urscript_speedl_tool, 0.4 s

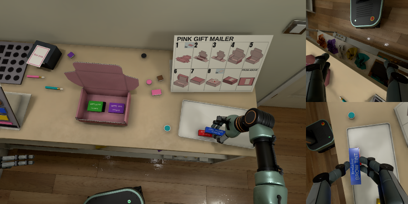R 271 896 200, -34 94 7, 23 1 97, 20, tips 0 -24 145, 12 13 146, -12 13 146. L -561 916 63, 46 89 8, -87 46 -15, 126, tips 0 75 145, 12 -74 147, -12 -74 147. Base. Camera 1004, 0 94 34, 100 0 0

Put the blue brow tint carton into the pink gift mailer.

speedl(in_tool([0.260, 0.018, 0.086, 0.03, 0.07, -0.10]), a=5) # right
rq_move(245) # right
set_thumb([0.000, -0.003, 0.003]) # right
set_index([0.000, 0.004, 0.002]) # right
set_middle([0.000, 0.003, 0.002]) # right
speedl(in_tool([0.000, -0.001, 0.000, 0.00, 0.00, 0.00]), a=5) # left
rq_move(0) # left
set_thumb([0.000, 0.000, 0.000]) # left
set_index([0.000, 0.000, 0.000]) # left
set_middle([0.000, 0.000, 0.000]) # left
set_base([0.000, 0.000, 0.000])
